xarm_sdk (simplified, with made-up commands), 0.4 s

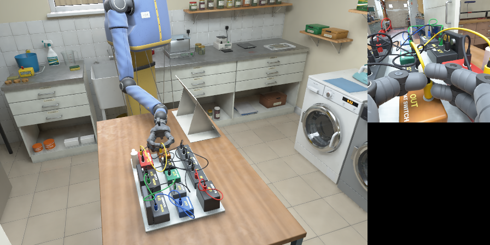R 986 -567 82, 79 -60 -15, -61 -78 -12, 0, tips 0 -14 158, 15 3 161, -15 14 161. Base. Camera 1943 -1177 871, -68 55 -50, 64 77 -3
arm.set_servo_cartesian([986.0, -567.3, 82.2, -140.6, -79.0, -77.1])
arm.set_gripper_position(0)
arm.move_thumb(0.0, -13.7, 158.4)
arm.move_index(15.2, 3.2, 160.6)
arm.move_middle(-15.2, 13.7, 160.9)
base.move(0.0, 0.0, 0.0)

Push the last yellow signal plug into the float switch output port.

arm.set_servo_cartesian([985.5, -567.2, 73.3, -142.1, -78.7, -75.6])
arm.move_thumb(0.0, 0.3, 150.5)
arm.move_index(15.2, -7.6, 153.7)
arm.move_middle(-15.2, 0.6, 153.8)
